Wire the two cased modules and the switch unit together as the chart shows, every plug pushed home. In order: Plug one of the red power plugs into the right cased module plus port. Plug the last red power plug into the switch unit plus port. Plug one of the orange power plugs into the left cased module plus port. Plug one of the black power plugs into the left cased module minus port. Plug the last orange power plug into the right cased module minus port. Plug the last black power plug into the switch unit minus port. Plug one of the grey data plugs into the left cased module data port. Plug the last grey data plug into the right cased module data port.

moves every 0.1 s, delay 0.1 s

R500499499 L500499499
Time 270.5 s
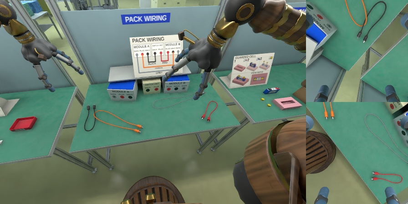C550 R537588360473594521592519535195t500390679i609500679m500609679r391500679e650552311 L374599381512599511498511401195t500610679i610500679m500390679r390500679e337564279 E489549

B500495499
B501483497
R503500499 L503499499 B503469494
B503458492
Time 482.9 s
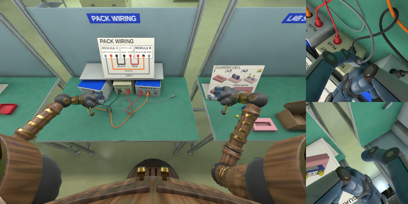C556 R608673378470570565471428563000t500534614i525500679m499492639r475500679e587677254 L400690381547569555476570432000t500466614i516499680m499509639r483501681e341626242 E500556

L449500499503492505500
L448500500503492505500
L448500500502492504500
L449501500502492504500e499497493
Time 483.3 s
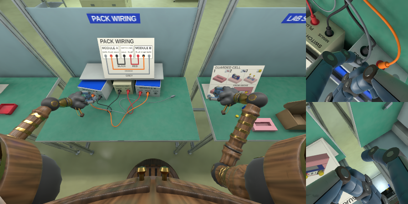C556 R608673378470570565471428563000t500535614i525500679m499492639r475500679e587677254 L373691381535569563480571433000t500466614i516499680m499508639r483501681e341624234 E500556

Rt500499506 L451502502503492505500e499497495
L453502503503492505500e499499498
L459503504502493504500e500501501
L466503506502494504500e500502505
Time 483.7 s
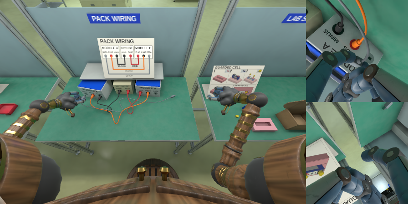C556 R608673378470570565471428563000t500534614i525500679m499492639r475500679e588677254 L351692383523569569484573433000t500466614i516499680m499509639r483502681e341623232 E500556

Rt500500507 L476505509502496503500e501503509
L484505511501497502500e501503512
L492502507e500501509
L499500501
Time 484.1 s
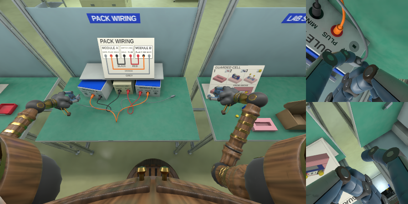C556 R608673378470570565471428563000t500535614i525500679m499492638r475500679e588677254 L341695387517568571485573434000t500466614i516499680m499508639r483502681e341624236 E500556

hold
Rt500499506
hold
hold
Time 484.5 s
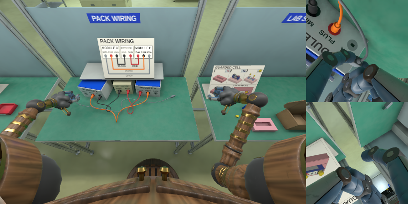C556 R608673378470570565471428563000t500535615i525500679m499492639r475500679e588677254 L340695387517568571485573434000t500466614i516499680m499508639r483502681e341624236 E500556

R502500499 L502499500
R502501499t500500507 L503499500
hold
hold
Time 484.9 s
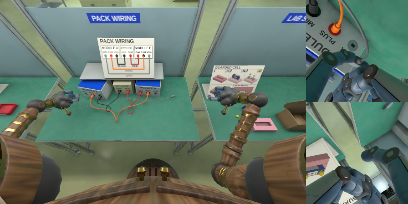C556 R609674378470570565471428563000t500535614i525500679m499492639r475500679e588677254 L341695388517568571485573434000t500466614i516499680m499508639r483502681e341624236 E500556

hold
L502508500500501503500
Rt500499506 L504517503499503505500
L506521506499504506500
L506520509499503507500
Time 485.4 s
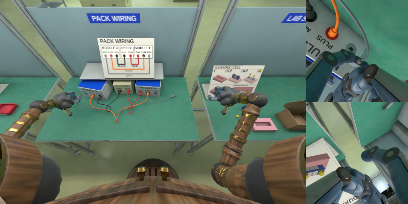C556 R609674378470570565471428563000t500535615i525500679m499492639r475500679e588677254 L342699388516569571481572434000t500466614i516499680m499508639r483502681e342626238 E500556

L505517511499503506500
Rt500500507 L505512512499502505500e500500520
L504507511
L503502509500500501500
